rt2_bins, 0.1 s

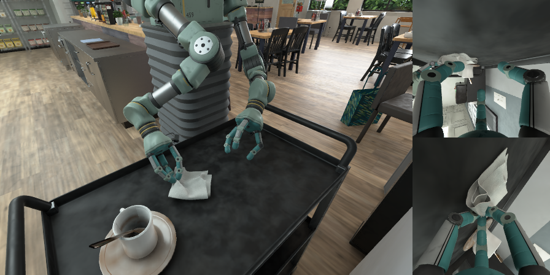R 461 -378 836, 77 0 -63, 63 -13 77, 1, tips 0 -6 148, 9 6 148, -7 6 148. L 528 -174 877, 32 -78 -53, 70 58 -42, 70, tips 0 43 146, 37 -22 147, -37 -22 146. Camera 862 -554 1279, -65 49 -57, 62 79 -2

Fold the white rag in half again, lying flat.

0 128 128 128 128 128 128 186 128 128 128 128 128 128 128 128 128 127 125 128 130 129 128 133 128 126 128 126 130 128 130 129 128
